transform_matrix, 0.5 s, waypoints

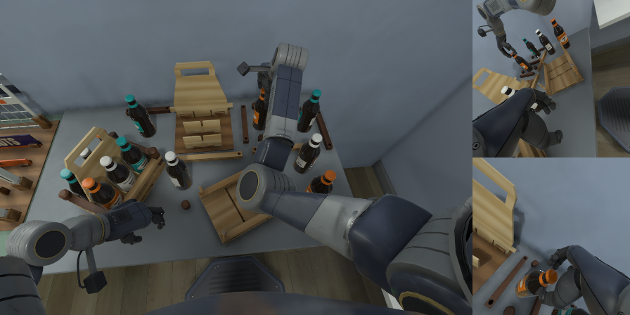R 651 -155 181, 0 0 -100, 100 0 0, 50, tips 15 14 124, 24 79 125, 6 79 125, -10 40 66, -22 39 59. L 250 203 132, -1 0 -100, -58 81 0, 41, tips 15 -19 124, 24 -75 125, 6 -74 125, -10 -40 66, -21 -39 59. Base. Head -6 60. Camera 99 -5 733, 49 -5 -87, -10 -99 0
right matrix: -0.004 1.000 0.003 0.651 1.000 0.004 0.003 -0.155 0.003 0.003 -1.000 0.181; gripper: 0.050; thumb: 0.015 0.014 0.124; index: 0.024 0.079 0.125; middle: 0.006 0.079 0.125; ring: -0.010 0.040 0.066; little: -0.022 0.039 0.059
left matrix: -0.813 -0.582 -0.008 0.250 -0.582 0.813 -0.001 0.203 0.007 0.004 -1.000 0.132; gripper: 0.041; thumb: 0.015 -0.019 0.124; index: 0.024 -0.075 0.125; middle: 0.006 -0.074 0.125; ring: -0.010 -0.040 0.066; little: -0.021 -0.039 0.059
base: 0.000 0.000 0.000
head: -0.100 1.050

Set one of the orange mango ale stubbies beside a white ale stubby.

right matrix: -0.005 1.000 0.002 0.651 1.000 0.005 0.003 -0.155 0.003 0.002 -1.000 0.181; gripper: 0.033; thumb: 0.015 0.023 0.124; index: 0.024 0.069 0.125; middle: 0.006 0.071 0.125; little: -0.021 0.039 0.059
left matrix: -0.813 -0.582 -0.008 0.250 -0.582 0.813 0.001 0.203 0.006 0.005 -1.000 0.132
head: -0.102 1.049
